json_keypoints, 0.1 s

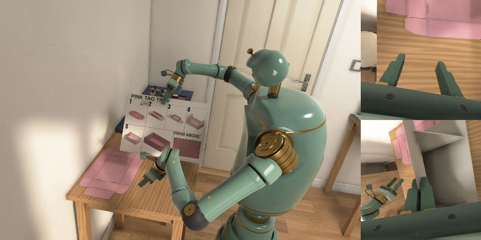R 522 -276 325, 36 47 -81, -1 -86 -50, 3. L 524 58 93, 52 -20 -83, -23 -97 9, 55. Base. Camera 291 999 910, 10 -88 -46, -98 -15 9
{"right": {"points": [478.2, -331.7, 421.8, 521.8, -265.8, 330.8, 521.5, -285.4, 319.3]}, "left": {"points": [461.3, 82.5, 192.0, 515.2, 21.5, 96.1, 532.6, 94.3, 89.1]}, "base": [0.0, 0.0, 0.000]}

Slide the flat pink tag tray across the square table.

{"right": {"points": [478.0, -332.5, 422.3, 521.3, -267.4, 330.7, 521.0, -284.6, 320.6]}, "left": {"points": [481.9, 39.4, 178.8, 540.1, -22.5, 86.1, 561.1, 49.7, 81.6]}}
